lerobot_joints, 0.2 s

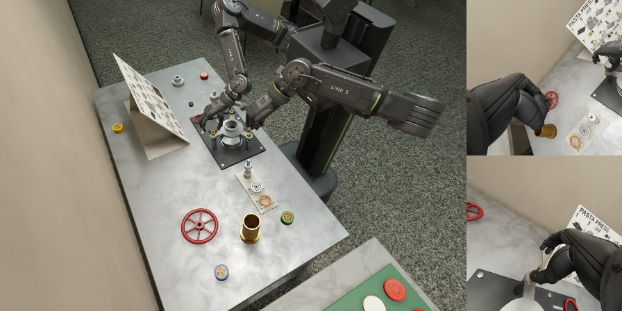R joints 125 17 -128 117 55 -63 128, 531 -26 153, 23 12 -96, 96 -20 21, 44, tips 13 11 105, 20 68 106, 5 67 105, -9 34 55, -18 33 50. L joints 149 53 -121 115 101 -68 47, 472 189 337, 0 0 -100, -98 20 0, 0, tips 18 -37 67, 15 -40 105, 5 -36 63, -8 -34 56, -19 -32 50. Torso joints 586. Base. Camera 783 643 916, -28 -53 -80, -89 46 0
{"right_j1.pos": 124.9, "right_j2.pos": 16.6, "right_j3.pos": -128.3, "right_j4.pos": 116.5, "right_j5.pos": 54.8, "right_j6.pos": -62.8, "right_j7.pos": 127.5, "right_grip.pos": 55, "right_thumb_x.pos": 12.9, "right_thumb_y.pos": 10.5, "right_thumb_z.pos": 104.7, "right_index_x.pos": 20.5, "right_index_y.pos": 67.7, "right_index_z.pos": 105.6, "right_middle_x.pos": 5.4, "right_middle_y.pos": 67.5, "right_middle_z.pos": 104.9, "right_ring_x.pos": -8.6, "right_ring_y.pos": 34.1, "right_ring_z.pos": 55.4, "right_little_x.pos": -18.2, "right_little_y.pos": 33.0, "right_little_z.pos": 50.1, "left_j1.pos": 149.2, "left_j2.pos": 52.9, "left_j3.pos": -120.6, "left_j4.pos": 115.0, "left_j5.pos": 101.2, "left_j6.pos": -67.6, "left_j7.pos": 46.9, "left_grip.pos": 0, "left_thumb_x.pos": 17.8, "left_thumb_y.pos": -36.9, "left_thumb_z.pos": 67.4, "left_index_x.pos": 14.8, "left_index_y.pos": -39.9, "left_index_z.pos": 104.6, "left_middle_x.pos": 5.2, "left_middle_y.pos": -36.5, "left_middle_z.pos": 62.7, "left_ring_x.pos": -8.2, "left_ring_y.pos": -33.9, "left_ring_z.pos": 55.9, "left_little_x.pos": -18.9, "left_little_y.pos": -32.4, "left_little_z.pos": 49.9, "t1.pos": 585.7, "forward.pos": 0.0, "left.pos": 0.0, "turn_left.pos": 0.0}

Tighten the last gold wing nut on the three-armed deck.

{"right_j1.pos": 123.9, "right_j2.pos": 21.6, "right_j3.pos": -129.0, "right_j4.pos": 119.2, "right_j5.pos": 44.8, "right_j6.pos": -56.4, "right_j7.pos": 121.3, "right_grip.pos": 55, "right_thumb_x.pos": 12.9, "right_thumb_y.pos": 11.0, "right_thumb_z.pos": 104.7, "right_index_x.pos": 20.4, "right_index_y.pos": 67.3, "right_index_z.pos": 105.5, "right_middle_x.pos": 5.4, "right_middle_y.pos": 67.6, "right_middle_z.pos": 104.8, "right_ring_x.pos": -8.6, "right_ring_y.pos": 34.2, "right_ring_z.pos": 55.3, "right_little_x.pos": -18.0, "right_little_y.pos": 33.0, "right_little_z.pos": 50.2, "left_j1.pos": 149.1, "left_j2.pos": 52.9, "left_j3.pos": -120.7, "left_j4.pos": 115.0, "left_j5.pos": 101.1, "left_j6.pos": -67.5, "left_j7.pos": 46.9, "left_grip.pos": 0, "left_thumb_x.pos": 18.3, "left_thumb_y.pos": -36.9, "left_thumb_z.pos": 68.0, "left_index_x.pos": 14.8, "left_index_y.pos": -39.8, "left_index_z.pos": 104.8, "left_middle_x.pos": 5.0, "left_middle_y.pos": -36.5, "left_middle_z.pos": 63.0, "left_ring_x.pos": -8.3, "left_ring_y.pos": -33.6, "left_ring_z.pos": 55.8, "left_little_x.pos": -18.7, "left_little_y.pos": -32.7, "left_little_z.pos": 50.3, "t1.pos": 586.4, "forward.pos": 0.1, "left.pos": 0.2, "turn_left.pos": 0.0}
